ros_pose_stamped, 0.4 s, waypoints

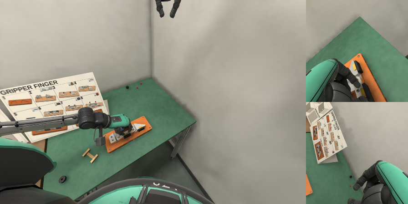R 498 42 532, 0 0 -100, 26 97 0, 7, tips 16 31 125, 15 63 125, 6 43 74, -10 41 66, -21 39 59. L 319 202 66, 1 0 -100, -66 75 -1, 8, tips 15 -31 125, 15 -64 125, 7 -44 74, -10 -40 66, -22 -39 59. Base. Camera 93 14 568, 68 12 -73, 17 -99 0
right_pose: {position: {x: 0.4979, y: 0.0419, z: 0.5323}, orientation: {x: -0.130, y: -0.992, z: 0.000, w: 0.000}}
right_gripper: {position: 0.0074}
right_thumb: {thumb_x: 0.0156, thumb_y: 0.0308, thumb_z: 0.1245}
right_index: {index_x: 0.0154, index_y: 0.0633, index_z: 0.1255}
right_middle: {middle_x: 0.0065, middle_y: 0.0433, middle_z: 0.0740}
right_ring: {ring_x: -0.0101, ring_y: 0.0405, ring_z: 0.0660}
right_little: {little_x: -0.0215, little_y: 0.0388, little_z: 0.0592}
left_pose: {position: {x: 0.3193, y: 0.2021, z: 0.0656}, orientation: {x: -0.354, y: 0.935, z: -0.003, w: 0.002}}
left_gripper: {position: 0.0079}
left_thumb: {thumb_x: 0.0147, thumb_y: -0.0312, thumb_z: 0.1247}
left_index: {index_x: 0.0151, index_y: -0.0644, index_z: 0.1253}
left_middle: {middle_x: 0.0067, middle_y: -0.0438, middle_z: 0.0737}
left_ring: {ring_x: -0.0099, ring_y: -0.0400, ring_z: 0.0661}
left_little: {little_x: -0.0217, little_y: -0.0394, little_z: 0.0594}
base: {forward: 0.0000, left: 0.0000, turn_left: 0.000}

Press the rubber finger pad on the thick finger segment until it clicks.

right_pose: {position: {x: 0.4983, y: 0.0422, z: 0.5317}, orientation: {x: -0.129, y: -0.992, z: 0.000, w: 0.000}}
right_gripper: {position: 0.0064}
right_thumb: {thumb_x: 0.0158, thumb_y: 0.0316, thumb_z: 0.1246}
right_index: {index_x: 0.0153, index_y: 0.0631, index_z: 0.1254}
right_middle: {middle_x: 0.0064, middle_y: 0.0434, middle_z: 0.0741}
right_ring: {ring_x: -0.0102, ring_y: 0.0406, ring_z: 0.0654}
right_little: {little_x: -0.0207, little_y: 0.0389, little_z: 0.0583}
left_pose: {position: {x: 0.3190, y: 0.2014, z: 0.0586}, orientation: {x: -0.361, y: 0.932, z: -0.002, w: 0.000}}
left_gripper: {position: 0.0000}
left_thumb: {thumb_x: 0.0148, thumb_y: -0.0377, thumb_z: 0.1247}
left_index: {index_x: 0.0156, index_y: -0.0568, index_z: 0.1254}
left_middle: {middle_x: 0.0066, middle_y: -0.0438, middle_z: 0.0738}
left_ring: {ring_x: -0.0100, ring_y: -0.0400, ring_z: 0.0662}
left_little: {little_x: -0.0215, little_y: -0.0394, little_z: 0.0594}
base: {forward: 0.0001, left: 0.0000, turn_left: -0.001}
